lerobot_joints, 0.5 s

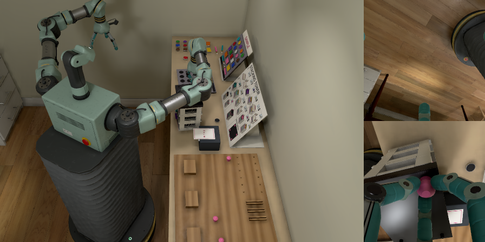R joints 93 33 -84 70 -132 122 -87, 604 -246 226, -1 0 -100, -14 -99 0, 16, tips 0 -14 146, 15 9 146, -14 9 146. L joints 111 44 -100 76 -119 121 -100, 561 329 308, 0 0 -100, 0 -100 0, 142, tips 0 82 147, 71 -41 147, -71 -41 147. Torso joints 361. Base. Camera -634 -809 1391, 60 31 -74, 48 -88 2
{"right_j1.pos": 93.4, "right_j2.pos": 32.6, "right_j3.pos": -84.4, "right_j4.pos": 69.7, "right_j5.pos": -131.6, "right_j6.pos": 121.7, "right_j7.pos": -86.6, "right_grip.pos": 11, "right_thumb_x.pos": 0.0, "right_thumb_y.pos": -13.9, "right_thumb_z.pos": 145.8, "right_index_x.pos": 15.1, "right_index_y.pos": 8.6, "right_index_z.pos": 145.8, "right_middle_x.pos": -13.7, "right_middle_y.pos": 8.6, "right_middle_z.pos": 145.9, "left_j1.pos": 110.7, "left_j2.pos": 44.0, "left_j3.pos": -99.6, "left_j4.pos": 76.2, "left_j5.pos": -118.6, "left_j6.pos": 121.5, "left_j7.pos": -99.8, "left_grip.pos": 100, "left_thumb_x.pos": 0.0, "left_thumb_y.pos": 82.0, "left_thumb_z.pos": 146.6, "left_index_x.pos": 71.1, "left_index_y.pos": -41.0, "left_index_z.pos": 146.5, "left_middle_x.pos": -71.1, "left_middle_y.pos": -41.0, "left_middle_z.pos": 146.5, "t1.pos": 361.4, "forward.pos": 0.0, "left.pos": 0.0, "turn_left.pos": 0.0}

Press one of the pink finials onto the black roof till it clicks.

{"right_j1.pos": 93.7, "right_j2.pos": 32.9, "right_j3.pos": -84.5, "right_j4.pos": 70.1, "right_j5.pos": -131.5, "right_j6.pos": 122.0, "right_j7.pos": -86.6, "right_grip.pos": 1, "right_thumb_x.pos": 0.0, "right_thumb_y.pos": 5.8, "right_thumb_z.pos": 134.9, "right_index_x.pos": -11.9, "right_index_y.pos": -6.4, "right_index_z.pos": 127.7, "right_middle_x.pos": 13.3, "right_middle_y.pos": -5.3, "right_middle_z.pos": 127.0, "left_j1.pos": 110.7, "left_j2.pos": 44.1, "left_j3.pos": -99.6, "left_j4.pos": 76.4, "left_j5.pos": -118.6, "left_j6.pos": 121.5, "left_j7.pos": -99.7, "left_grip.pos": 100, "left_thumb_x.pos": 0.0, "left_thumb_y.pos": 82.0, "left_thumb_z.pos": 146.6, "left_index_x.pos": 71.1, "left_index_y.pos": -41.0, "left_index_z.pos": 146.5, "left_middle_x.pos": -71.1, "left_middle_y.pos": -41.1, "left_middle_z.pos": 146.5, "t1.pos": 361.5, "forward.pos": -0.1, "left.pos": 0.0, "turn_left.pos": 0.0}
